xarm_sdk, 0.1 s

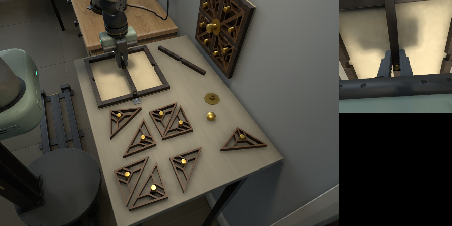R 425 43 862, 0 0 -100, 100 0 0, 13. Camera 309 -608 1403, 27 56 -79, 92 -39 4
arm.set_servo_cartesian([425.0, 42.8, 861.5, 180.0, 0.0, 89.9])
arm.set_gripper_position(98)

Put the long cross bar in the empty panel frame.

arm.set_servo_cartesian([425.0, 42.8, 851.5, 180.0, 0.0, 89.9])
arm.set_gripper_position(0)
